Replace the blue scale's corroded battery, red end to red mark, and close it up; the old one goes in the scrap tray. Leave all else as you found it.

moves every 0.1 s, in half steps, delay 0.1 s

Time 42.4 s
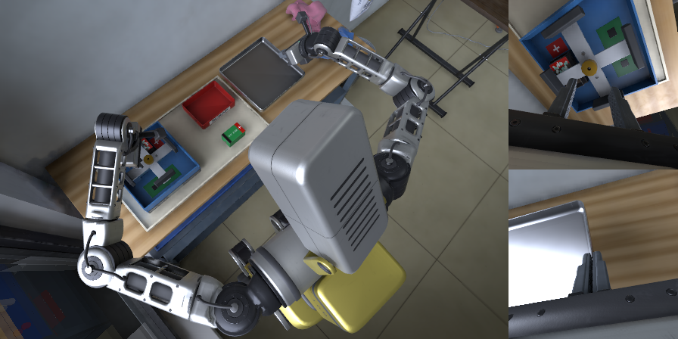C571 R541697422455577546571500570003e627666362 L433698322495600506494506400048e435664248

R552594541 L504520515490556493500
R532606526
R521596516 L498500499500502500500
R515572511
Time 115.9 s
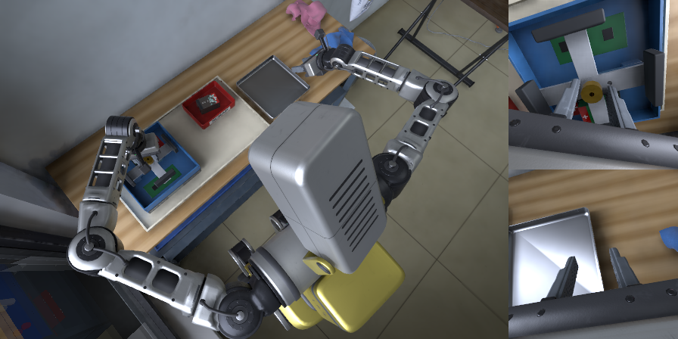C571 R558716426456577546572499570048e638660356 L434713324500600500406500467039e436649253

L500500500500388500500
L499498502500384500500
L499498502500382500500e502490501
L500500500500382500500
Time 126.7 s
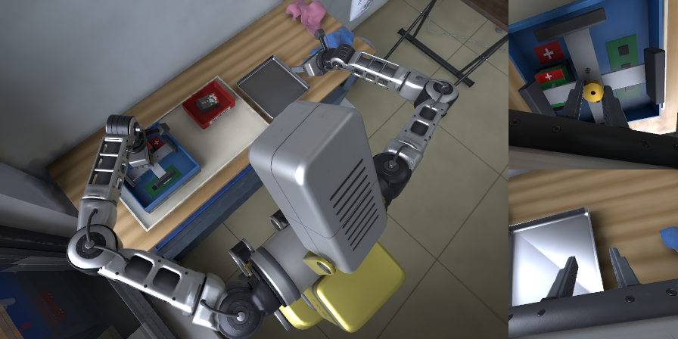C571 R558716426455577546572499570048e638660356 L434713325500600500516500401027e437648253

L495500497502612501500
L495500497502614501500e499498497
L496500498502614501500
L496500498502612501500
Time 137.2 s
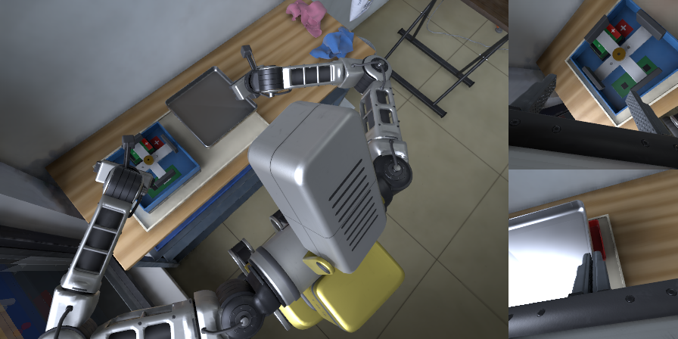C571 R497695383456577546572500569003e591659372 L429684306465583543591542494103e434644212

R404498416 L494476475558420465500
R405498415 L496478476555428466500
R405498415 L499486484534456478500
R406498417 L500496496
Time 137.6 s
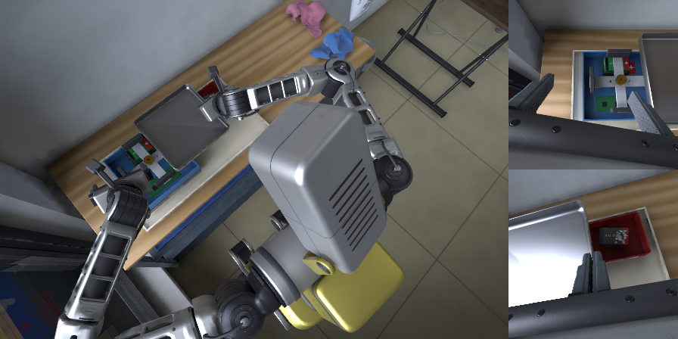C571 R475695365456577546572500569003e566659367 L428679300456573552580506559110e436647201

R411498422499500502500 L500500500501498498500
R419500428
R445514448 L500500500
R472528474
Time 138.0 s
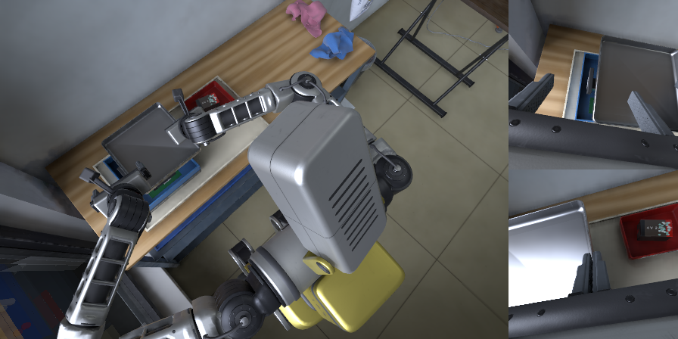C571 R455695348457577546573499569003e543659354 L428678299455572553576500565110e437648200

R492522494
R498506499
R500498500
hold
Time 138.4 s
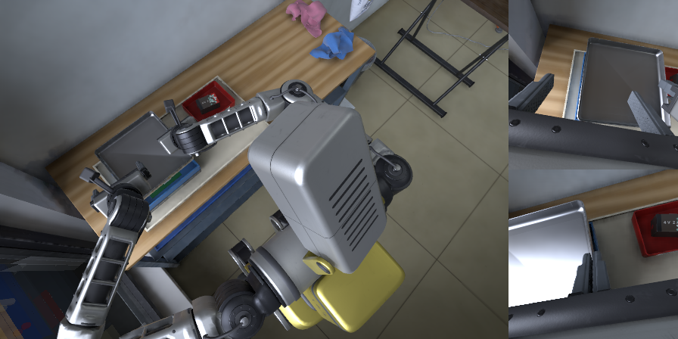C571 R452700344456577546572500569002e540661351 L428678299455572553576500564110e436648201

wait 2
R501504503498500504500
R500510504
R499512502
R498512499
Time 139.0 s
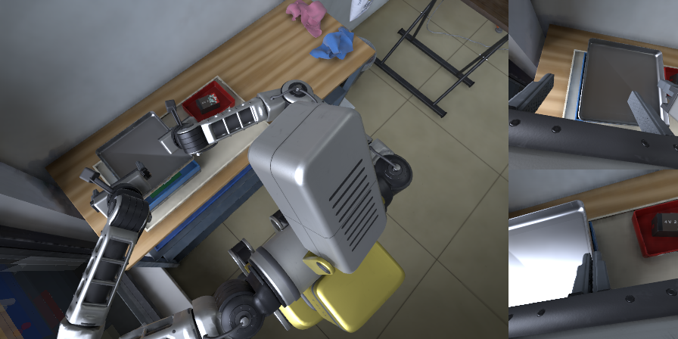C571 R452701345456577546572500569002e541662351 L428678299455572553576500564110e436648201

R500512500
R502512501
hold
hold
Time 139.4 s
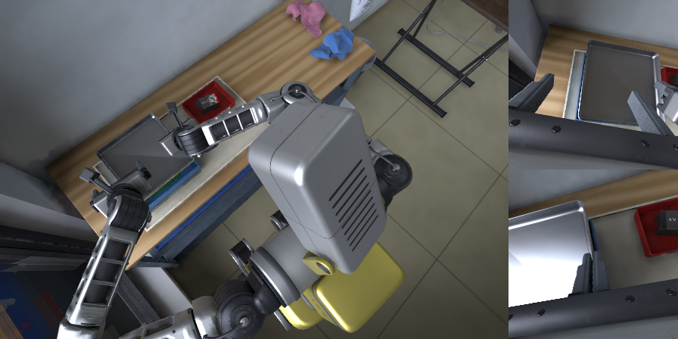C571 R451704345455577546572501569002e541663351 L428678299455572553576500564110e436648201

hold
R502502501503502499540
R502502501503502499540
R500500500500500500537
hold
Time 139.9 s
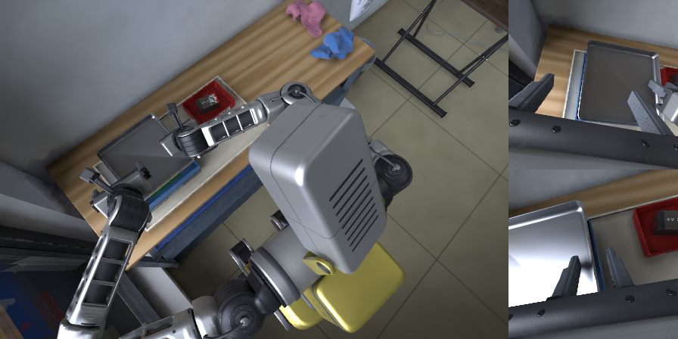C571 R452704345456576547573500569043e541663351 L428678299455572553576500564110e436648201

R500484500
R503458499
R525442494502500501523
R559440487505500504500e533464533
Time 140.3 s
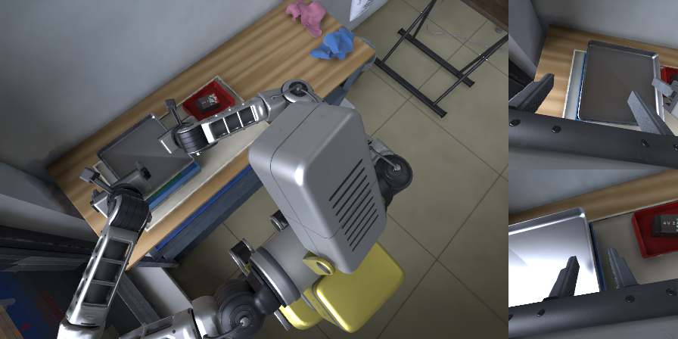C571 R452698345455576547572500569059e541661352 L428678299455572553576500564110e436648201

R584444484506500507527e549470542
R599448481507500508500e556476541
R594456482508500506515
R577466485507500503500
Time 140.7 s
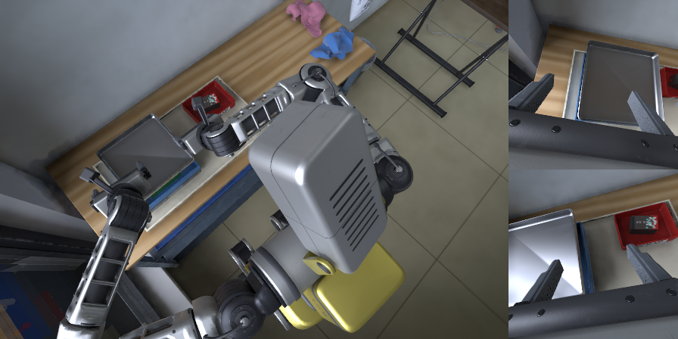C571 R471685341451571550572501569108e551654360 L428678299455572553577500564110e436648201

R551478490504502502500 L500500500
R521492497
R503500499500500500500
hold
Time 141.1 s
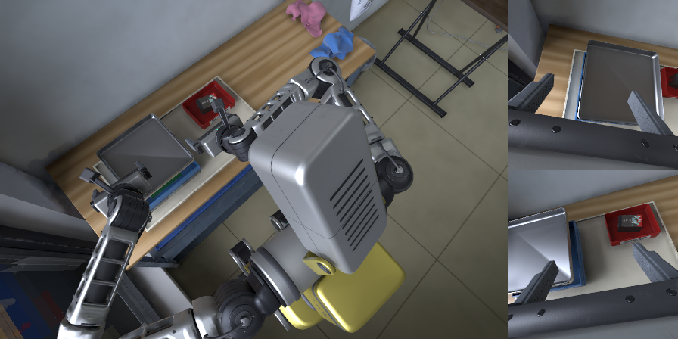C571 R480682339450569552572500569110e556652363 L428678299455572553576500564110e436648201

hold
hold
hold
hold
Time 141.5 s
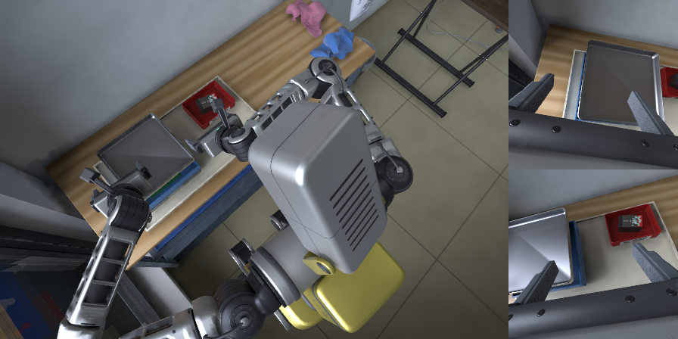C571 R480682339450569552572500569110e556652363 L428678299455572553576500564110e436648201

hold
hold
hold
hold
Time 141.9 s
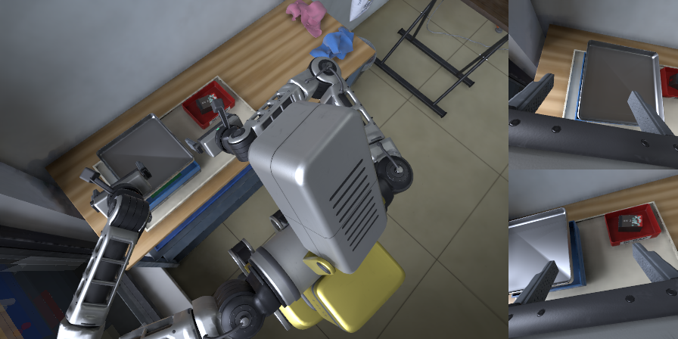C571 R480682339450569552572500569110e556652363 L428678299455572553576500564110e436648201

done
